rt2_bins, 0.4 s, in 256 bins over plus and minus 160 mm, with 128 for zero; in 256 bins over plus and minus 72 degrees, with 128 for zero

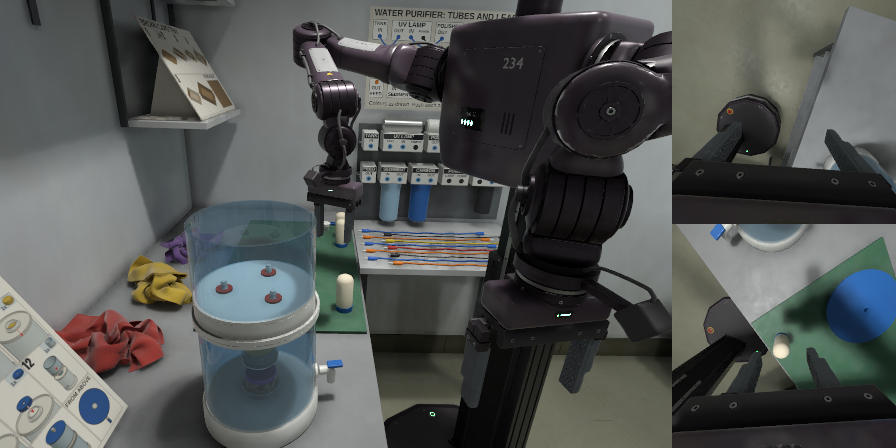R 324 -206 990, 0 0 -100, 55 -84 0, 58. L 383 299 1018, 0 0 -100, 94 -33 0, 110. Base. Camera 726 469 1322, -48 -80 -36, -86 50 3

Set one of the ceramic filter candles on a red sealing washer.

0 94 115 68 128 128 134 120 128 128 128 128 128 128 0 128 128 128
